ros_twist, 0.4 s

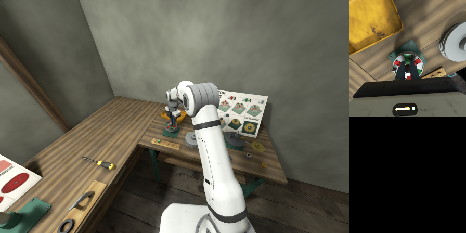R 646 210 84, 0 0 -100, -68 -73 0, 12. Base. Camera 9 156 662, 77 5 -63, 7 -100 0

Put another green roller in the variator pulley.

twist: {linear: {x: 0.000, y: 0.000, z: -0.007}, angular: {x: 0.00, y: 0.00, z: 0.00}}
gripper: {position: 0.000}
cmd_vel: {linear: {x: 0.000, y: 0.000}, angular: {z: 0.000}}
